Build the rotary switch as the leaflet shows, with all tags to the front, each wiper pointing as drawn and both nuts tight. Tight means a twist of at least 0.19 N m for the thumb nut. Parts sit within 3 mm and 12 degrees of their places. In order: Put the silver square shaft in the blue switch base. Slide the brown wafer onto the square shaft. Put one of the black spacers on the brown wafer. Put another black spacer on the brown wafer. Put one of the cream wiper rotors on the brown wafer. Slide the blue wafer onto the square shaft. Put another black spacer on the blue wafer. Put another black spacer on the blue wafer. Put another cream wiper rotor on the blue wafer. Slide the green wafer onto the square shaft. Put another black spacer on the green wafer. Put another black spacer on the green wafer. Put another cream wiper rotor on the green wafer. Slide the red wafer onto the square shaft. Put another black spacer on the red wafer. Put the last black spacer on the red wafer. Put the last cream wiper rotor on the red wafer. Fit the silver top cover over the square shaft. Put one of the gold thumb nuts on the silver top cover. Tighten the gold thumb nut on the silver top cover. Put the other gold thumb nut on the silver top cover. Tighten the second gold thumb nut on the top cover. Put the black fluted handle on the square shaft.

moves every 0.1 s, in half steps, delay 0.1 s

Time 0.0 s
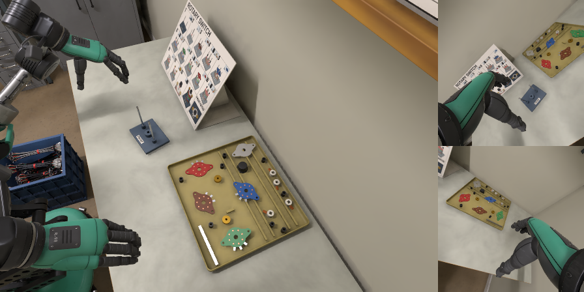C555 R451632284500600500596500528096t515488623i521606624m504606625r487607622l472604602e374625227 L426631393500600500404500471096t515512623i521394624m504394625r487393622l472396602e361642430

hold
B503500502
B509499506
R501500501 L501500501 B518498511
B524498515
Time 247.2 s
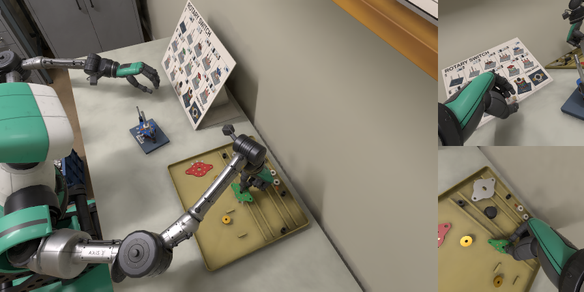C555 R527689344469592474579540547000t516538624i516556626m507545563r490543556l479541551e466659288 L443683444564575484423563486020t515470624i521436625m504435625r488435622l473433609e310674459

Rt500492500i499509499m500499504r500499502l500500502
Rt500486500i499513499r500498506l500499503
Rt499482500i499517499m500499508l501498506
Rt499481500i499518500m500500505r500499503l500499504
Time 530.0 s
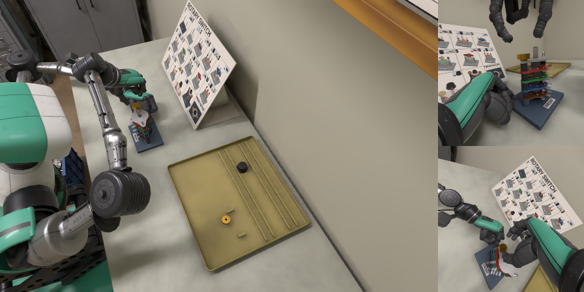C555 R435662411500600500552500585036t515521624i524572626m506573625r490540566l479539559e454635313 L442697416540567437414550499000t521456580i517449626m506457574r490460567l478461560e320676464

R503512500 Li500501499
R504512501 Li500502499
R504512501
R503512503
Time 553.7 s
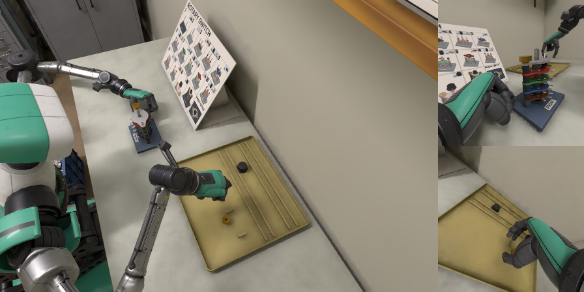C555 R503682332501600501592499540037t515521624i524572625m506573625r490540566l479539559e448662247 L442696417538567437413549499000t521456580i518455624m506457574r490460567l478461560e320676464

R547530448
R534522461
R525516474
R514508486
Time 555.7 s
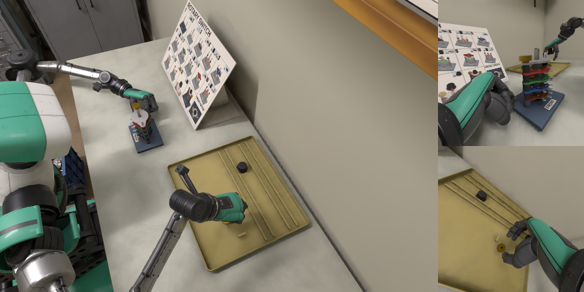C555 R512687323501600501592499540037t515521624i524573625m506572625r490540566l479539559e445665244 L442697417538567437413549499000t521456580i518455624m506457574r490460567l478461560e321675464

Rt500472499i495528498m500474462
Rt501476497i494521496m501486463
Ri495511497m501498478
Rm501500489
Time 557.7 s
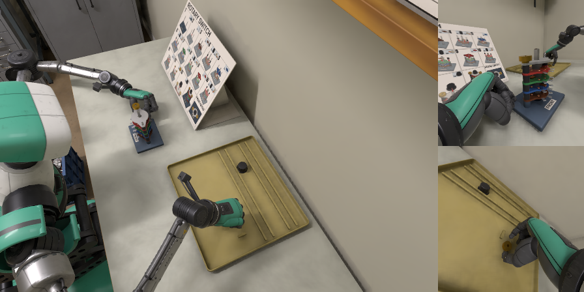C555 R512697322501600501592499540022t515521625i516572626m506543574r490540566l479539559e444668242 L442696417538567437413549499000t521456580i518455624m506457574r490460567l478461560e321675464

R500506500t499500500i500498500
Rt500503499i500496499
R500500500t500507498i500491498m500500498r500500498l500501498
Rt500500501i499500500m500501500r500499500l500501500
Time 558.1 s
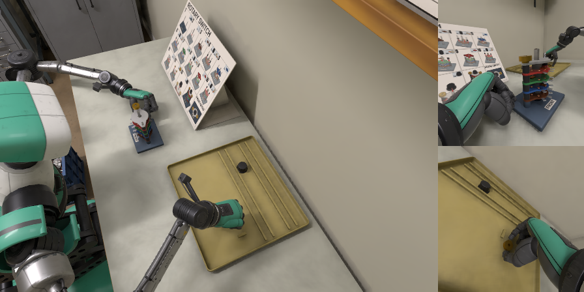C555 R512698322501600501592499540018t515524624i516570625m506543574r490540566l479539559e444668242 L442696417538567437413549499000t521456580i518455624m506457574r490460567l478461560e321675464

Rt500498501m500500501r500500501l500500501
Ri500503501r500500501
Rt500504499i500495499m500500499l500499500
Rt500502500i500499500m500501500
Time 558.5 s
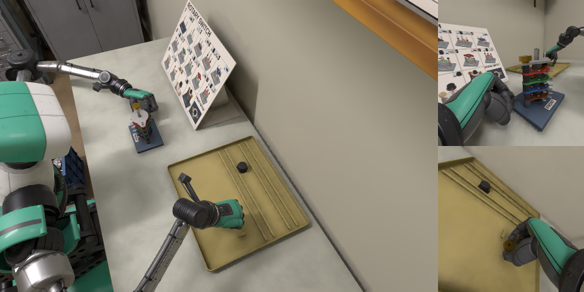C555 R512698322501600501592499540017t515525625i515569625m506543574r490540566l479539560e444668242 L442696417538567437413549499000t521456580i518455624m506457574r490460567l478461560e321675464

R499498499t500505500i500496500
Rt500504500m500500501
Rt500504500i500496500l500501500
Rt500501500i500499500
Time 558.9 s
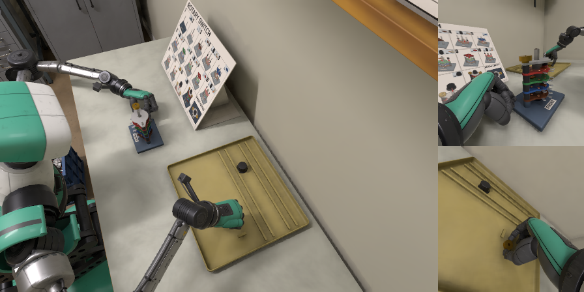C555 R512698322501600501592499540012t515528624i515566625m506544574r490540566l479538559e444668242 L442696417538567437413549499000t521456580i518455624m506457574r490460567l478461560e321675464

Rt500505499i500495499m500500499r500500499
Rt500509497i501491497m500500497r500500497l500500497
Rt500510497i501490497l501500497
Rt501511497i502489497m500500497r500500497
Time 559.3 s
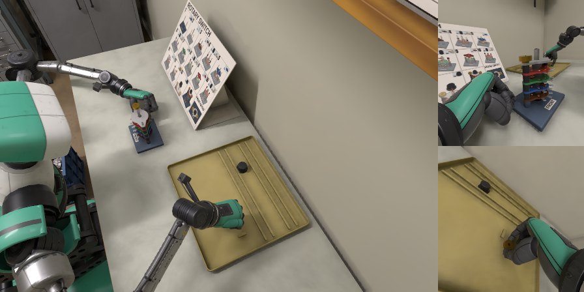C555 R512698322501600501592499540010t515530624i515565625m506544573r490540565l479539559e444668242 L442696417538567437413549499000t521456580i518455624m506457574r490460567l478461560e321675464

Rm500500497r500500497l501501498
Rm500500497l500500498
Rt501511497m500500497r500500497l500500498
R500488500i501489497m500500497r500500497l500500498
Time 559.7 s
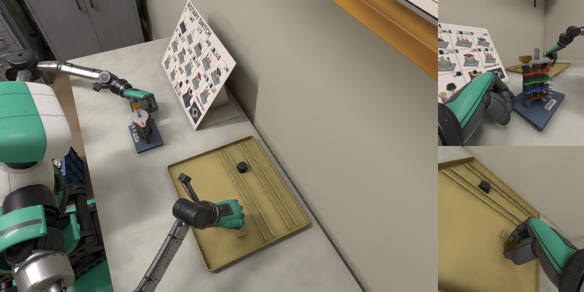C555 R512698322501600501592499540009t515530624i516564625m506544569r490540561l479540555e444668242 L442696417538567437413549499000t521456580i518455624m506457574r490460567l478461560e321675464

R500474500m500500497l500501498
R499458501500498500500m500500497r500501497l500501498
R496448502500496500500
R485438516500492500500m500501497l500501498
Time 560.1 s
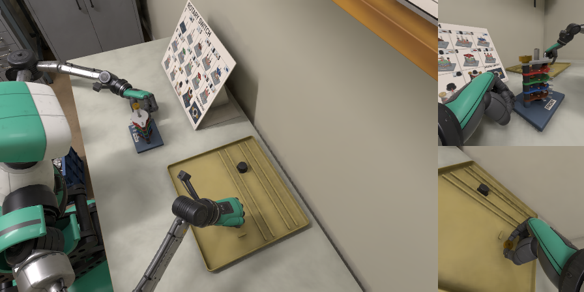C555 R512693322501600501592499540009t515530624i515564625m506544566r490540558l479540553e445667243 L442696417538567437413549499000t521456580i518455624m506457574r490460567l478461560e321675464

R470438535500490500500
R453440552499488499500r500501499l500501499e513472521
R441446562500486500500e515466525
R435454565500486500500
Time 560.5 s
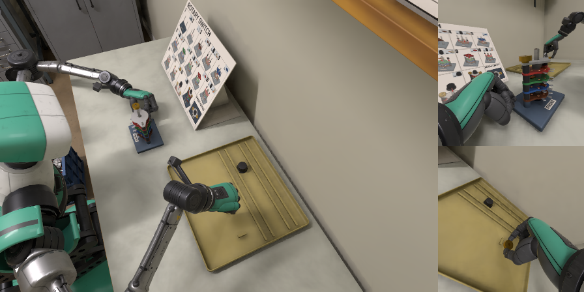C555 R507681329501600501589498546010t515530624i515564625m506545563r490541557l478541551e447663246 L442696417538567437413549499000t521456580i518455624m506457574r490460567l478461560e321676464

R434462564500486500500t502511497r499502499
R436468561500486500500
R439472558501484501500
R441470559501484501500e512470531
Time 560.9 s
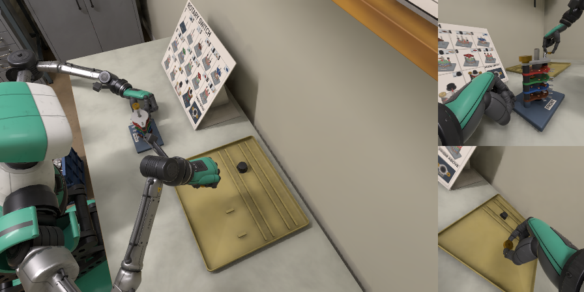C555 R493673342502600501584498555010t516530624i515564625m506545563r490543556l478542551e451657252 L442696417538567437413549499000t521456580i518455624m506457574r490460567l478461560e320676464

R439470561500486500500
R439470564500486500500
R438474565500484500500
R439476564501484501500
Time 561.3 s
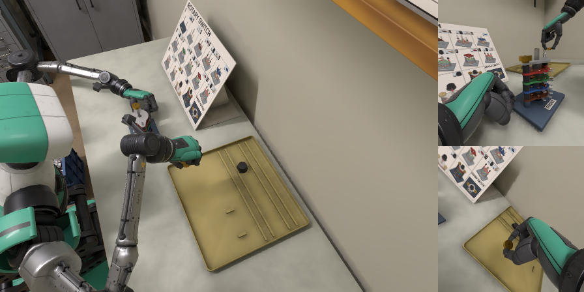C555 R481667355502600501577498564010t516530624i515564625m506545563r490543556l478542551e454651259 L442696417538567437413549499000t521456580i518455624m506457574r490460567l478461560e320676464

R439480564501486501500e508466549
R441482565500486500500e505464549
R438486565500486500500e505468552
R436488564501484501500e505474552
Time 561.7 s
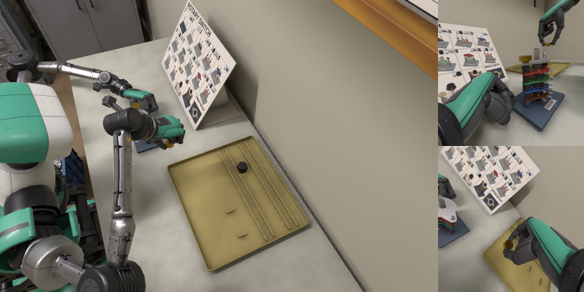C555 R468663368501600501570499571010t516530624i515564625m506545563r490543556l478542551e456644270 L442697417538567437413549499000t521456580i518455624m506457574r490460567l478461560e321676464

R438490562501484501500e504476554
R441492562500480500500e503480555
R442496561500476500500e504484554
R446502554501476501500e503492547
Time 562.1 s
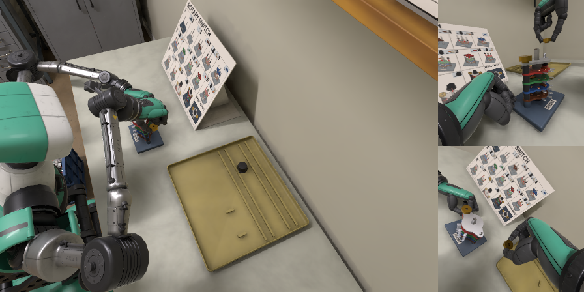C555 R455660381501600501561499579010t516530624i515564625m506545563r490543556l478542551e457638281 L442696417538567437413549499000t521456580i518455624m506457574r490460567l478461560e321676464

R453502546503478500500e502494538
R465510533500484500500t500511497e504500531
R478506523 L500496500
R489512512
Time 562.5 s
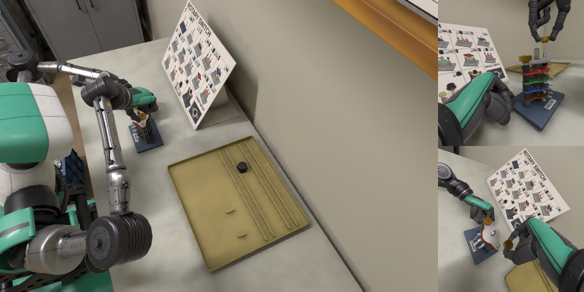C555 R446661391501600501548499588010t516530624i515564625m506545563r490543556l478542551e457637290 L442696417538567437413549499000t521456580i518455624m506457574r490460567l478461560e320676464

R497514503
R500514497
R501512496
R500508497
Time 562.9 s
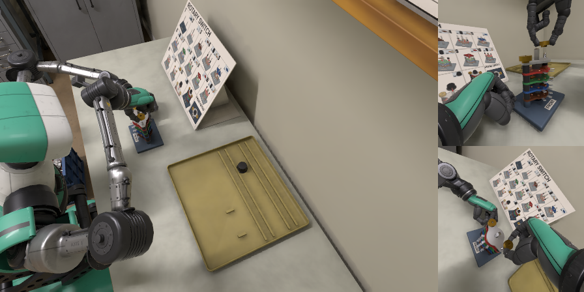C555 R444664393501600501547499588009t515530624i515564625m506545563r490543556l478542551e458638291 L442696417538567437413549499000t521456580i518455624m506457574r490460567l478461560e320676464

R500506497
R499504499
R499504499
R499504499
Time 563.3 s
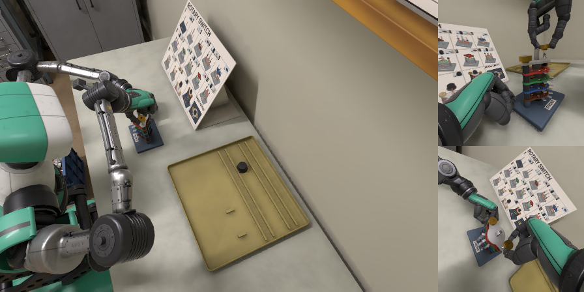C555 R444666392501600501547499588009t515530624i515564625m506545563r490543556l478542551e458638291 L442696417538567437413549499000t521456580i518455624m506457574r490460567l478461560e320676464

hold
hold
R499500499
hold
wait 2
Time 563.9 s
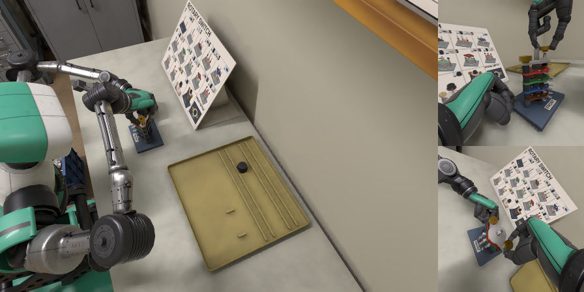C555 R444667392501600501547499588009t515530624i515564625m506545563r490543556l478542551e458639290 L442696417538567437413549499000t521456580i518455624m506457574r490460567l478461560e320676464

Rt500510498i501490498
R499500499t500509498
R500502500
R500504500i502491497
R500504500
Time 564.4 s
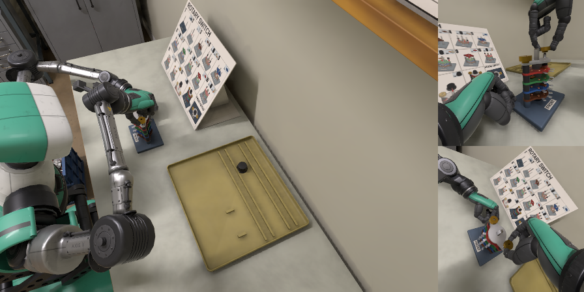C555 R444667392501600501547499588010t515530624i515564626m506545563r490543556l478542551e458639290 L442696417538567437413549499000t521456580i518455624m506457574r490460567l478461560e320676464

R500504500
R500504500t501508498
hold
R499502499
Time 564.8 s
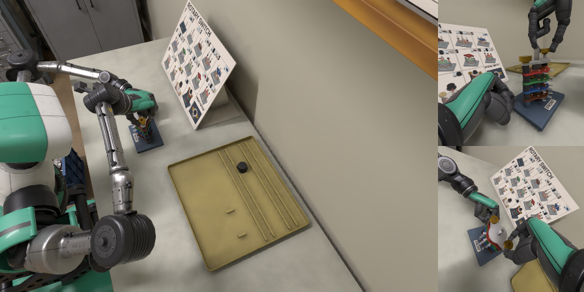C555 R444668392501600501547499588010t515530624i516564625m506545563r490543556l478542551e458639290 L442696417538567437413549499000t521456580i518455624m506457574r490460567l478461560e320676464

R499502499
R499502499
R500502500
R500502500
